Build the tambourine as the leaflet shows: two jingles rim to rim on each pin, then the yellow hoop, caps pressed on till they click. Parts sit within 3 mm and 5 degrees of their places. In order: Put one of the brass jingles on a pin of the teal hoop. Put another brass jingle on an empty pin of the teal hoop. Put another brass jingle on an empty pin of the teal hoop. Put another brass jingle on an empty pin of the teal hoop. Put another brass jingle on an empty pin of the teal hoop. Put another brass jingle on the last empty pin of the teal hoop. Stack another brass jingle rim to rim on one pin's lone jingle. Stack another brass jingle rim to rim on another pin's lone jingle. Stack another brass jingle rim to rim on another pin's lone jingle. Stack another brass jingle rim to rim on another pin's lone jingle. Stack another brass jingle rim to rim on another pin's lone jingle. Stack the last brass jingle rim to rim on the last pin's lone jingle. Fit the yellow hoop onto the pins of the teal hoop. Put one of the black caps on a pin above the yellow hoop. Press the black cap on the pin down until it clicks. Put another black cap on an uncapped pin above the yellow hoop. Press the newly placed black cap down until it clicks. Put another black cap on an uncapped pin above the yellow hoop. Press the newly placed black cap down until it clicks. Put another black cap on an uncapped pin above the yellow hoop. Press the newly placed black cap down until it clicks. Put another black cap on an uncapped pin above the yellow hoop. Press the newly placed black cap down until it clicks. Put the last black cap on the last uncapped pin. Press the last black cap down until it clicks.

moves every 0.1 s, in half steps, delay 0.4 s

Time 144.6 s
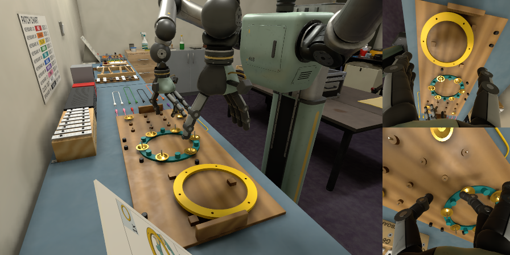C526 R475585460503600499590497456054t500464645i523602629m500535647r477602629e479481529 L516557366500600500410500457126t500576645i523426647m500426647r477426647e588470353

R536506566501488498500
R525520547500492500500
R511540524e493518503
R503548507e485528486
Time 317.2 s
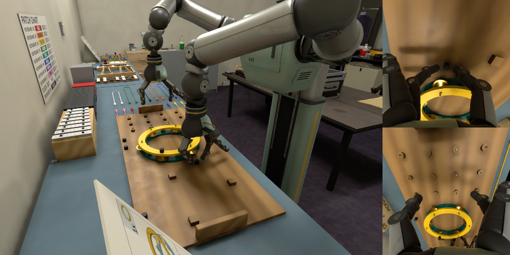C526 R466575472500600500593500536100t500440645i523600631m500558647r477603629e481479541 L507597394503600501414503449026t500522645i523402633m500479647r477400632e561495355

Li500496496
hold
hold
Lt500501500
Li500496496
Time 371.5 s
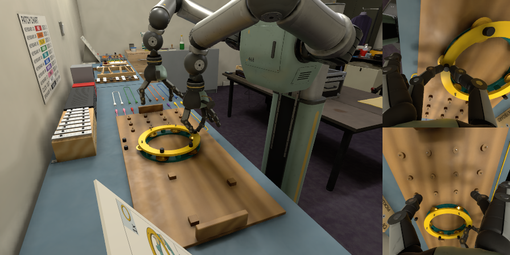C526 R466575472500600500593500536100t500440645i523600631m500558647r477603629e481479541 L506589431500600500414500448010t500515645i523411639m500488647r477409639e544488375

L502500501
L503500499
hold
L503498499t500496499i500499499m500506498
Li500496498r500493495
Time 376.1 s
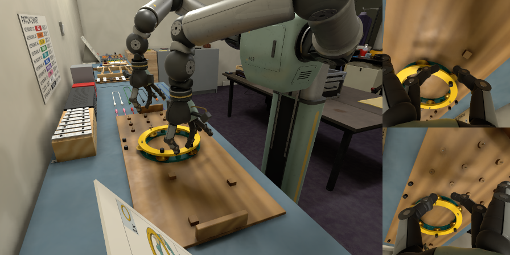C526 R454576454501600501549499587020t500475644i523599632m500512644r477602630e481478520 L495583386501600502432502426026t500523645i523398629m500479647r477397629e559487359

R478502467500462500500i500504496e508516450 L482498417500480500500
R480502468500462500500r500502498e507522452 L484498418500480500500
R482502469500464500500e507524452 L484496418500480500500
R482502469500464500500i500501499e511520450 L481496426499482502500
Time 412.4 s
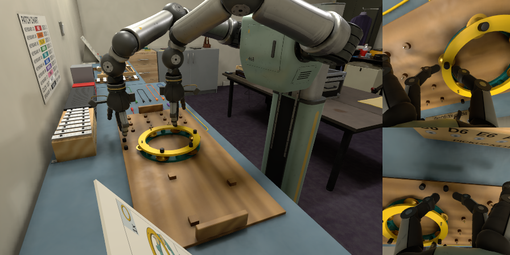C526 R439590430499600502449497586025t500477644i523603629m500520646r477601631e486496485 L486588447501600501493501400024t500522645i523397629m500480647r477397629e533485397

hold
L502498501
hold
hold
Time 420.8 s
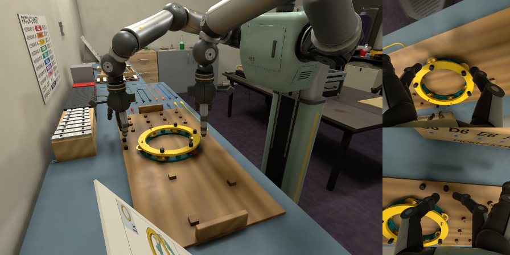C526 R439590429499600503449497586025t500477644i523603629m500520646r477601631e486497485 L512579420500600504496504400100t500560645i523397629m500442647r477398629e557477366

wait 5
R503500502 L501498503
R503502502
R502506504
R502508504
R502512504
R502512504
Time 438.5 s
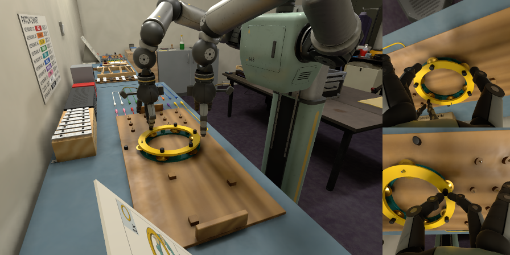C526 R463586438500600500460500591005t500487645i523603629m500509647r477602629e480488506 L512579421500600503496503400100t500560645i523397629m500442647r477398629e557478367

Rt500508497i500498501m500486494r500499501
Rt500517491i500496503m500472483r500496503
Rt500527483i500494505m500460470r500493506
Rt500529482i500494505m500459467r500493506
Rt500528482i500494505m500460467r500494505
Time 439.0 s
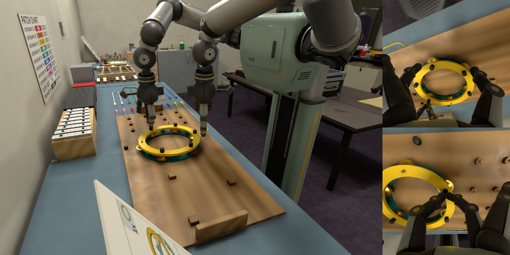C526 R463586438500600500460500591000t500491645i523603629m500506647r477602629e480488506 L512579421500600503496503400100t500560645i523397629m500442647r477398629e557478367

R502500501i500494505r500494505
R502504501i500493505r500494504
R502506501i500493504r500495503
R502506501i500495503r500497502
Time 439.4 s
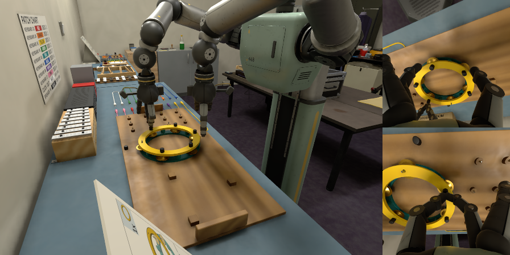C526 R463586438500600500460500591000t500493644i523598633m500503646r477597634e480488506 L512579421500600503496503400100t500560645i523397629m500442647r477398629e557478367

R503506502i500495503r500495503
R503508502i500493504r500495503
R503512502i500494503r500496502
R502514501r500497502
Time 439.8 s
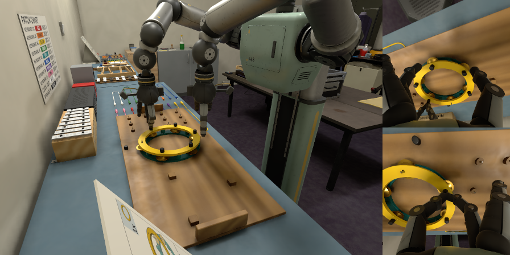C526 R463587438500600500460500591000t500493644i523590639m500503646r477590639e480488506 L512579421500600503496503400100t500560645i523397629m500442647r477398629e557478367

Ri500497501r500497501
R502514501i500496501r500497501
Rr500499500
Ri500498501r500497501
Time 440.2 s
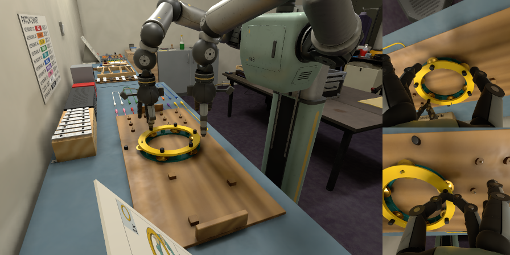C526 R463587438499600500460500592000t500493644i523583643m500503646r477585642e479489506 L512579421500600503496503400100t500560645i523397629m500442647r477398629e557478367

Rr500496502
hold
hold
hold
R503512499
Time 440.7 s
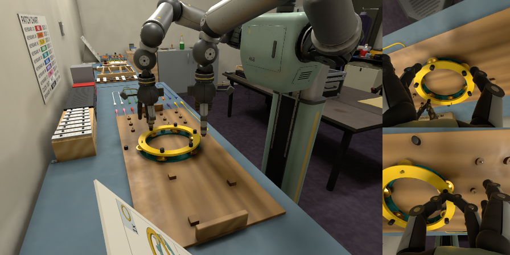C526 R463587438499600500460500592000t500493644i523578645m500503646r477582643e479489506 L512579421500600503496503400100t500560645i523397629m500442647r477398629e557478367

R503508499
R503504499
R503498499
R503496499
R504494500
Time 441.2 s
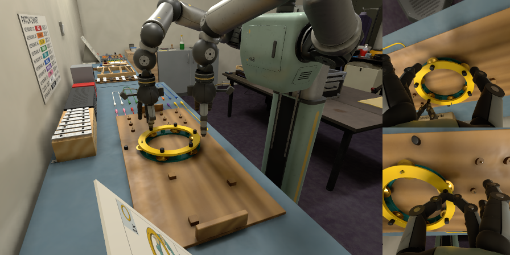C526 R463587438500600500460500592000t500493644i523578645m500503646r477578645e479489506 L512579421500600503496503400100t500560645i523397629m500442647r477398629e557478367

R503492502
hold
hold
hold
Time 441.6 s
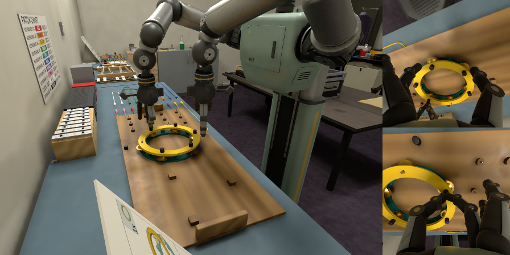C526 R463587438500600500460500591000t500493644i523578645m500503646r477578645e480489506 L512579420500600503496503400100t500560645i523397629m500442647r477398629e557478367

R502500501t500526483m500460468
Rt500517489i500506497m500471479r500506497
Rt500500498i500514492m500496495r500514492
Rt500487501i500519489m500515500r500523485
Rt500486501i500517489m500517501
Ri500513490
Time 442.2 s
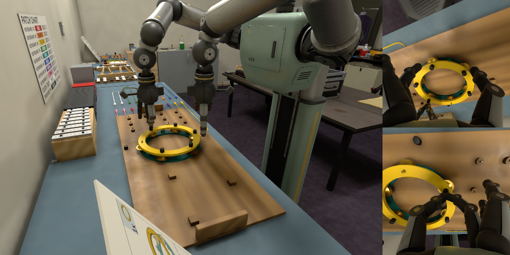C526 R463586438500600500460500591000t500493644i523578645m500503646r477578645e480488506 L512579420500600503496503400100t500560645i523397629m500442647r477398629e557478367

Rt500492501r500506495
Ri500504496
hold
hold
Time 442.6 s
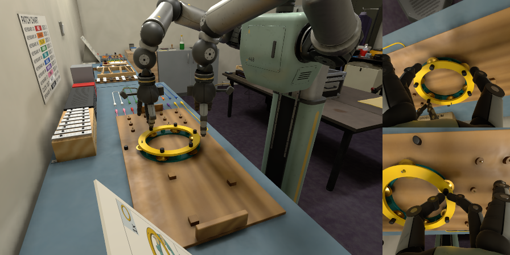C526 R463586438500600500460500591002t500488643i523593637m500508645r477594636e480488506 L512579421500600503496503400100t500560645i523397629m500442647r477398629e557478367

hold
hold
Ri500504496
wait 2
R502500501
R502504504
R502508504i500504497
R501510503
R502510501
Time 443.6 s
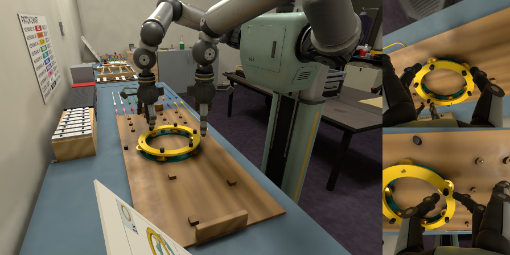C526 R463586438500600500460500591025t500478645i523597634m500520647r477602629e480488506 L512579421500600503496503400100t500560645i523397629m500442647r477398629e557478367

R502510501i500504496
R502508501
R502504501i500504497
hold
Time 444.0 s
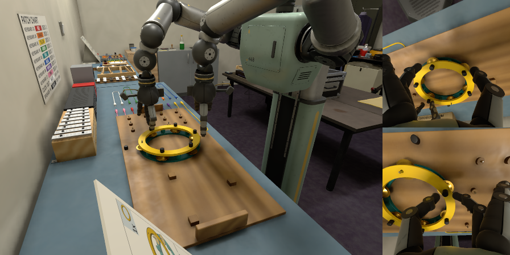C526 R463588438500600500460500592025t500478645i523598633m500520647r477602629e479489506 L512579421500600503496503400100t500560645i523397629m500442647r477398629e557478367

R502500501
Ri500501499
hold
hold
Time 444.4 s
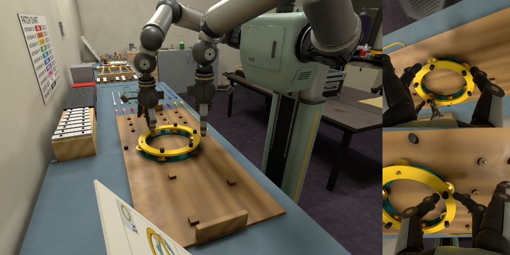C526 R463590438500600500460500591025t500478645i523599632m500520647r477603629e479490506 L512579421500600503496503400100t500560645i523397629m500442647r477398629e557478367

Rt500503500m500497500
Rt500505500m500495500
hold
Rt500505500m500495500
Rt500505500m500495500
Rt500505500m500495500
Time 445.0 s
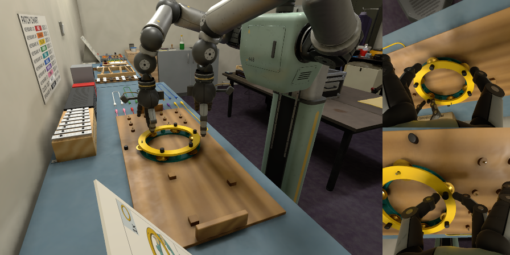C526 R463590438500600500460500591023t500479645i523602629m500519647r477603629e479491506 L512579421500600503496503400100t500560645i523397629m500442647r477398629e557478367

Rt500499500m500495500
Rt500499500m500498500
Rt500504499i500499501m500495498r500499501
Rt500509497i500495504m500491496r500494505
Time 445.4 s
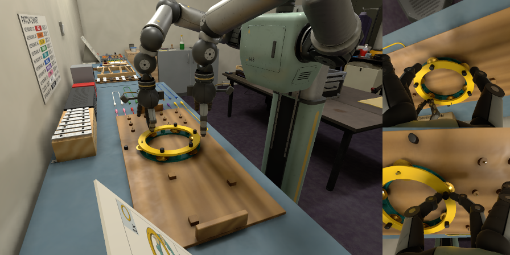C526 R463590438500600500460500591012t500484645i523602629m500514647r477603629e479490506 L512579420500600503496503400100t500560645i523397629m500442647r477398629e557478367

Ri500494505
Ri500494505m500491496r500494505
Ri500494505r500494505
R502498501i500494505r500494505
R502496501i500493505r500493505
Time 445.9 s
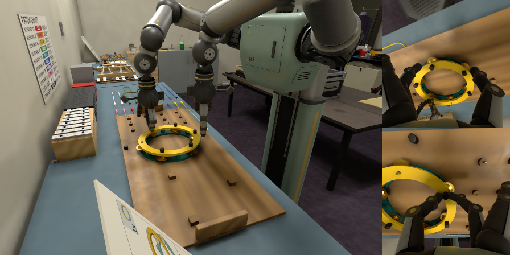C526 R463590438500600500460500591009t500484645i523600631m500511647r477600631e479490506 L512579421500600503496503400100t500560645i523397629m500442647r477398629e557478367

R502494501i500494504r500494504
R502492501
Ri500496502r500496502
Ri500496502r500496502
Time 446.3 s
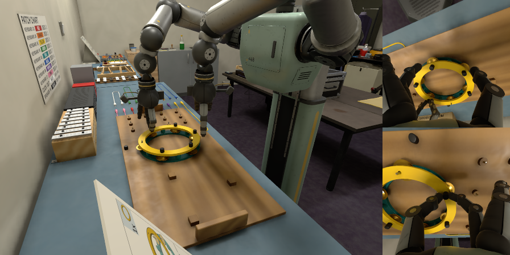C526 R463590438500600500460500591009t500485645i523593637m500511646r477594637e479491506 L512579421500600503496503400100t500560645i523397629m500442647r477398629e557478367

Ri500496502r500496502
Ri500495503r500495503
hold
hold
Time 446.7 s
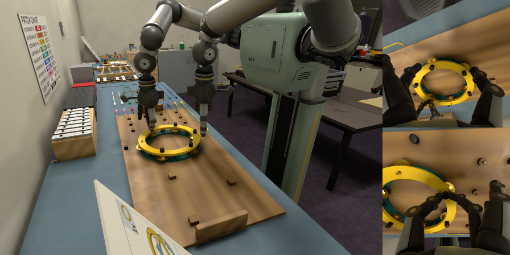C526 R463589438500600500460500591009t500485645i523586641m500511646r477586641e479490506 L512579421500600503496503400100t500560645i523397629m500442647r477398629e557478367

hold
R503500502
hold
R502500501
R502500501
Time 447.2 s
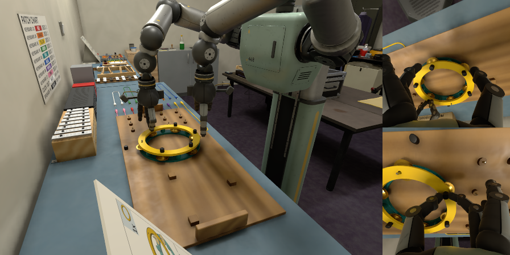C526 R463589438500600500460500591009t500485645i523582644m500511646r477582644e479490506 L512579420500600503496503400100t500560645i523397629m500442647r477398629e557478367

hold
hold
Rt500504499m500495498
Rt500499500m500499500
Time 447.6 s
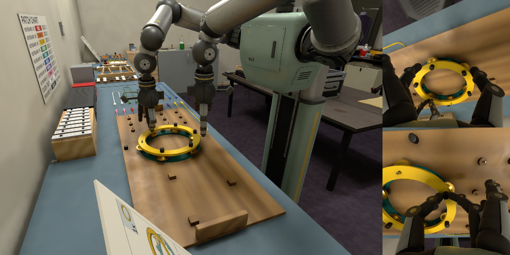C526 R463590438500600500460500592009t500485645i523581644m500512647r477581644e479490506 L512579421500600503496503400100t500560645i523397629m500442647r477398629e557478367

Rm500501500
Rt500499500
Rt500499500m500501500
R502498501t500499500m500501500
Rt500495500i500501499m500505500r500501499
Rt500493500i500511493m500507500r500511493
Rt500495500i500513492r500513492
Ri500513491r500513491
Ri500512491r500512491
Ri500509493r500509493
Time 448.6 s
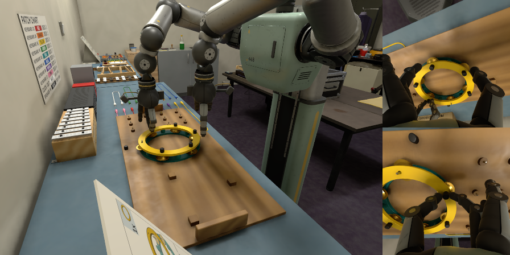C526 R463590438500600500460500591014t500482645i523581644m500514647r477581644e479490506 L512579421500600503496503400100t500560645i523397629m500442647r477398629e557478367

Ri500507494r500507494
Ri500504497
hold
hold
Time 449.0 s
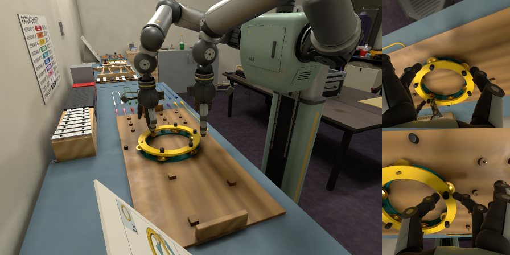C526 R463590438500600500460500591025t500478645i523595635m500520647r477595635e479490506 L512579421500600503496503400100t500560645i523397629m500442647r477398629e557478367

R502494501r500501499
R502488501
R501478503
R499474502
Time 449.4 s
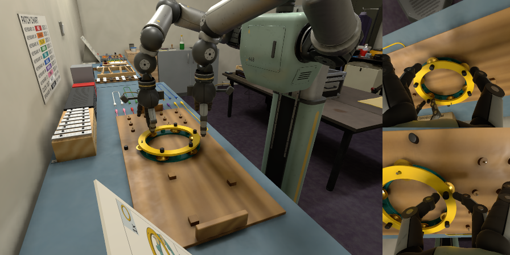C526 R463590438500600500460500591025t500477645i523603629m500521647r477602630e479490506 L512579421500600503496503400100t500560645i523397629m500442647r477398629e557478367

R492476490
R482480476
R474488467500502500500
R470496462502502501500
